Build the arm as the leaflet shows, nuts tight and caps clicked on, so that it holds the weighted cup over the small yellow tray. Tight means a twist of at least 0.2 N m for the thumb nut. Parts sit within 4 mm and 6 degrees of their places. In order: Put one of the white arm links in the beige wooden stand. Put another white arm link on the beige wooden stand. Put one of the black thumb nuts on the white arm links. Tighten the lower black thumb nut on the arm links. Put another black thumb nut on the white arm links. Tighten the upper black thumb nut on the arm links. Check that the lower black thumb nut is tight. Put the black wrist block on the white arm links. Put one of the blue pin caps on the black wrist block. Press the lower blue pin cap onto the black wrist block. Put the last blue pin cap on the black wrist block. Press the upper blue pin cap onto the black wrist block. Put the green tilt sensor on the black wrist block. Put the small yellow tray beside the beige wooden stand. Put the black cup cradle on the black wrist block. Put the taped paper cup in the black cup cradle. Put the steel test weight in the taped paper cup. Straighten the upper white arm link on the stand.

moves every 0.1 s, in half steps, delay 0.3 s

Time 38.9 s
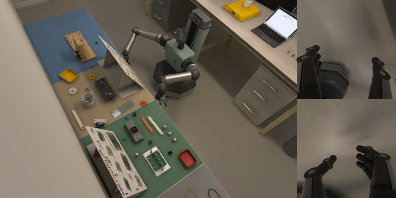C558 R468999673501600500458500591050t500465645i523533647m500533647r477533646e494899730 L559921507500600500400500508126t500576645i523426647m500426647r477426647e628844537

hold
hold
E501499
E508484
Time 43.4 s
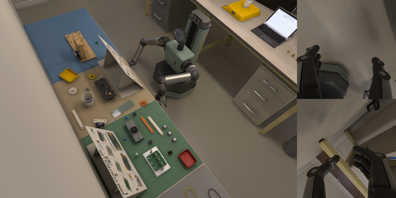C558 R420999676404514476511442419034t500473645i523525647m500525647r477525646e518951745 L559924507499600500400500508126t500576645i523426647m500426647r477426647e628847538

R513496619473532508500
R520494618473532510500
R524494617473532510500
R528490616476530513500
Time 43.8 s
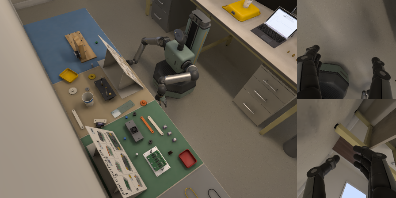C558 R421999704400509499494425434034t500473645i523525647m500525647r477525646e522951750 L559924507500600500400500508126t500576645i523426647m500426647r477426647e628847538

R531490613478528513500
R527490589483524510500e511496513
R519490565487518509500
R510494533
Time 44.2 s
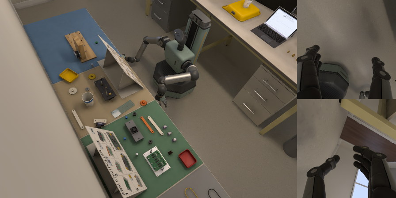C558 R427999730402503520487413452034t500473645i523525647m500525647r477525646e528951755 L559924507500600500400500508126t500576645i523426647m500426647r477426647e628847538

R504498509498504501500
hold
R500498498
hold
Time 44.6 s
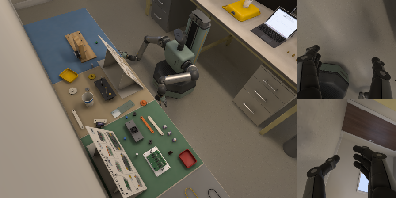C558 R430999742405501530487409461034t500473645i523525647m500525647r477525646e530950757 L559924507500600500400500508126t500576645i523426647m500426647r477426647e628847538

hold
R498498500
hold
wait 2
B502501502
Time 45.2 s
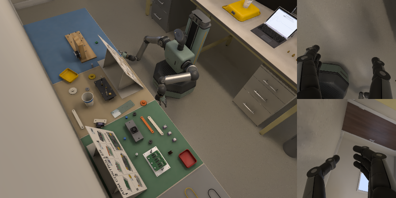C558 R430999742405501531487409461034t500473645i523525647m500525647r477525646e530950757 L559924507500600500400500508126t500576645i523426647m500426647r477426647e628847538

B510503510
B521507521
B531512531
B541516540
B548519548
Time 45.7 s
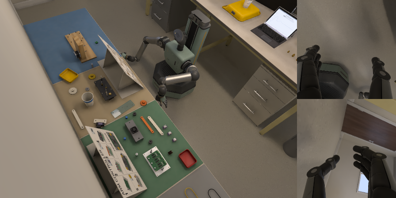C558 R428999738404501529487409461034t500473645i523525647m500525647r477525646e528950755 L560924505499600499400499507126t500576645i523426647m500426647r477426647e628847536

B554522555
B558524559
B561525562
B561525562
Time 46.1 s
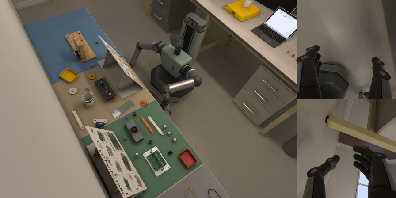C558 R408999693401501516492409460034t500473645i523525647m500525647r477525646e507950728 L570924480500600500400500493126t500576645i523426647m500426647r477426647e633847523

R500496500 B559524561
B556523557
B551521552
B545518545
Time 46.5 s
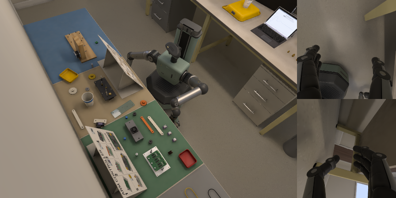C558 R391999629400501498500409459034t500473645i523525647m500525647r477525646e483950682 L590924449500600500403500475126t500576645i523426647m500426647r477426647e643847503

B536514536
B526509526
B515505516
hold
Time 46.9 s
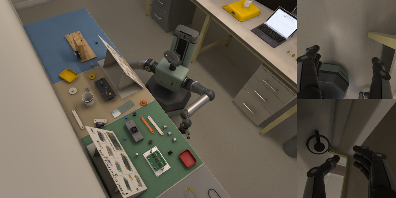C558 R386999580401501484506409459034t500473645i523525647m500525647r477525646e468950639 L608924429500600500407500462126t500576645i523426647m500426647r477426647e656847488

hold
hold
hold
hold
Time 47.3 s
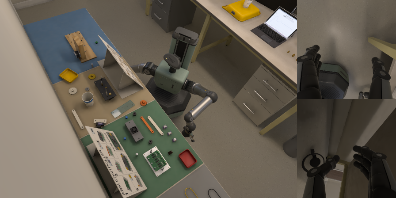C558 R386999561402501479508409460034t500473645i523525647m500525647r477525646e465950624 L616924423500600500410499457126t500576645i523426647m500426647r477426647e660847483

hold
R499514507472516495500
R497528514443534492500
R499534518432542490500
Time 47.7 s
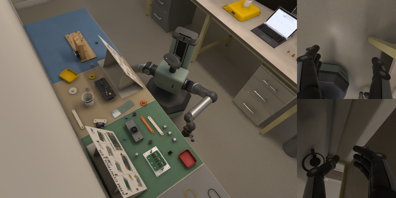C558 R386999561402501479508409460034t500473645i523525647m500525647r477525646e465950624 L615924423500600500410500457126t500576645i523426647m500426647r477426647e660847483

R500526523432542493500
R503520525432544495500
R505516527433544497500e527536451
R505514530434544500500e520528453
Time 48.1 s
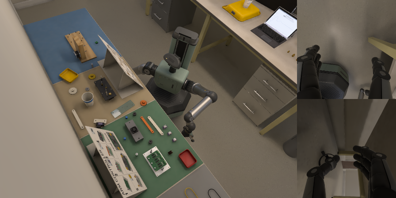C558 R386999565400503502497400498034t500473645i523525647m500525647r477525646e471960618 L615924423500600500410500457126t500576645i523426647m500426647r477426647e660847483

R502512532436546502500
R496514541439548502500
R488512547445544505500
R474512541466528503500
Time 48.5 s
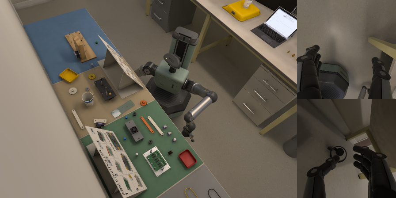C558 R387999572406513531503412547034t500473645i523525647m500525647r477525646e477968609 L615924423500600500410500457126t500576645i523426647m500426647r477426647e660847483

R464510529489510500500
R473504519499502501500
hold
R500498500500500500500
